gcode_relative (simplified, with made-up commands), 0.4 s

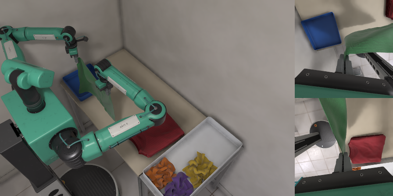R 426 34 444, 0 0 -100, 100 0 0, 2. L 423 393 445, 0 0 -100, -42 -91 0, 2. Base. Camera 27 -800 1543, 39 47 -79, 77 -64 0

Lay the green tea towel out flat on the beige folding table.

T1 G91 G1 X-0.7 Y-0.6 Z-33.1 A0.0 B0.0 C0.0 S0.4
T2 G91 G1 X-0.7 Y-0.2 Z-33.1 A0.0 B0.0 C0.0 S0.1
